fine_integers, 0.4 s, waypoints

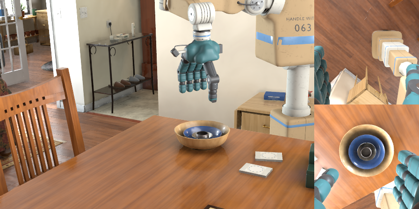R 369 -578 210, -2 1 -100, -99 -17 1, 118, tips 0 -72 181, 43 72 184, 14 72 184, -14 72 184, -43 72 184. L 283 336 434, 0 1 -100, 0 -100 -1, 156, tips 0 97 180, 43 -93 183, 14 -93 183, -14 -93 183, -43 -93 183. Camera 1868 -1067 641, -93 20 -29, 22 97 -4
36949,-57752,20999,24035,-20220,-310,11809,0,-7194,18112,4273,7195,18406,1424,7195,18406,-1424,7195,18406,-4273,7195,18406,28334,33629,43406,-31351,18,8,15640,0,9658,18024,4273,-9338,18343,1424,-9338,18343,-1424,-9338,18343,-4273,-9338,18343

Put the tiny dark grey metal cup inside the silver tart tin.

36957,-57686,21324,24071,-20228,-342,15617,0,-9694,17984,4273,8829,18463,1424,8829,18463,-1424,8829,18463,-4273,8829,18463,28333,33612,43419,-31351,21,10,15640,0,9659,18024,4273,-9338,18343,1424,-9338,18343,-1425,-9338,18343,-4273,-9338,18343
